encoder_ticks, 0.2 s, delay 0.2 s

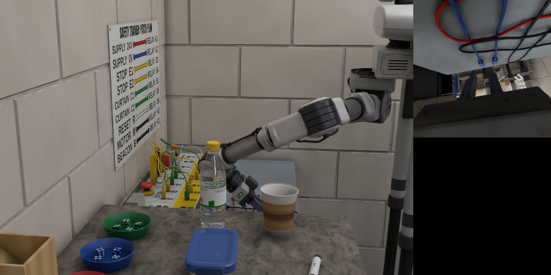R joints -71 96 118 98 -118 -103 -30, 526 204 47, -74 -11 -67, 15 -99 0, 25. Torso joints 684. Base. Camera 363 1634 641, 23 -94 -25, -97 -24 0
1242,3141,3390,3160,710,873,1709,25,684,0,0,2048

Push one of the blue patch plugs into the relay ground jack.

1213,3121,3410,3190,729,903,1685,25,684,0,0,2048
